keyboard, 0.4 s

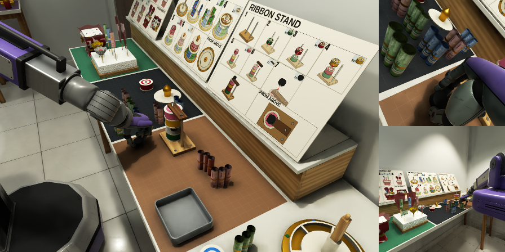R -171 596 697, -1 100 0, 56 0 83, 26, tips 14 25 122, 24 65 123, 6 67 122, -8 29 68, -17 31 60. Base. Camera 616, 0 61 79, 100 0 0

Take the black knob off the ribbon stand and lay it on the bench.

> e1 thumb -1 -7 1 index 1 3 0 middle 0 3 1 little 0 0 -1
